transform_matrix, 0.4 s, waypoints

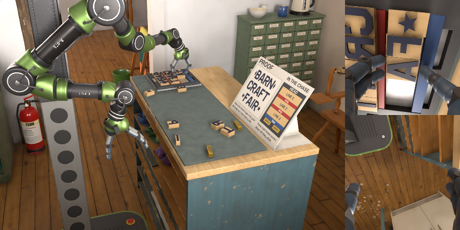R 108 -225 96, 27 -3 -96, 96 -11 27, 126, tips 0 -75 146, 12 74 147, -12 74 147. L 577 581 52, -6 0 -100, 100 3 -6, 51, tips 0 34 145, 12 -34 147, -12 -34 147. Base. Camera -68 -1429 876, 25 85 -47, 96 -29 -1
right matrix: 0.117 0.956 0.268 0.108 0.993 -0.112 -0.033 -0.225 -0.001 0.270 -0.963 0.096; gripper: 0.126; thumb: 0.000 -0.075 0.146; index: 0.012 0.074 0.147; middle: -0.012 0.074 0.147
left matrix: -0.029 0.998 -0.060 0.577 1.000 0.029 0.000 0.581 0.002 -0.060 -0.998 0.052; gripper: 0.051; thumb: 0.000 0.034 0.145; index: 0.012 -0.034 0.147; middle: -0.012 -0.034 0.147
base: 0.000 0.000 0.000

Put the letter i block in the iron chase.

right matrix: 0.117 0.956 0.268 0.108 0.993 -0.112 -0.032 -0.225 0.000 0.270 -0.963 0.096
left matrix: -0.029 0.998 -0.061 0.577 1.000 0.029 0.000 0.580 0.002 -0.061 -0.998 0.059; gripper: 0.055; thumb: 0.000 0.036 0.145; index: 0.012 -0.035 0.147; middle: -0.012 -0.036 0.147
